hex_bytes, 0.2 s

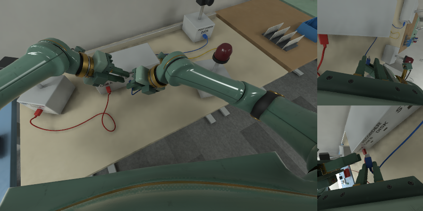R -100 403 298, -73 66 20, 69 71 17, 16. L -131 376 323, 64 71 31, 69 -70 18, 23. Base. Camera 511, 0 88 47, 100 0 0

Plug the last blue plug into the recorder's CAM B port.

7F77FE82578B7D57D3FFF83276672782081E7F3CAB800800800
